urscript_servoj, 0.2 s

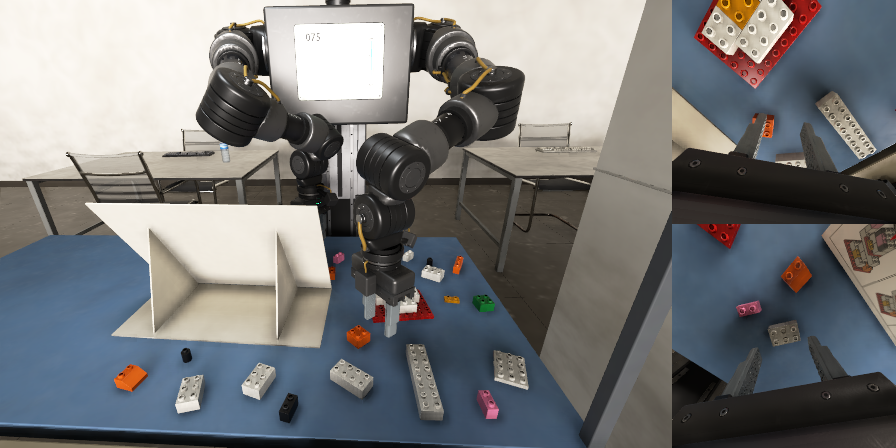R joints 73 -7 -127 130 -73 -35 -5, 221 -82 72, 0 0 -100, 79 -61 0, 62. L joints 71 2 -100 61 -72 -12 92, 539 53 55, 0 0 -100, 84 54 0, 46. Torso joints 857. Base. Camera 996 -26 436, -92 1 -38, 2 100 -2
servoj([1.2785, -0.1175, -2.2181, 2.2722, -1.2812, -0.6141, -0.0878]) # right
rq_move(111) # right
servoj([1.2433, 0.0314, -1.7375, 1.0718, -1.2650, -0.2022, 1.6093]) # left
rq_move(148) # left
set_torso([0.857])
set_base([0.000, 0.000, 0.0000])

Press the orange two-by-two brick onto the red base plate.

servoj([1.2786, -0.1190, -2.2176, 2.2712, -1.2815, -0.6128, -0.0872]) # right
servoj([1.2291, -0.0478, -1.7234, 0.9616, -1.2691, -0.2016, 1.6681]) # left
set_base([0.000, 0.000, -0.0002])
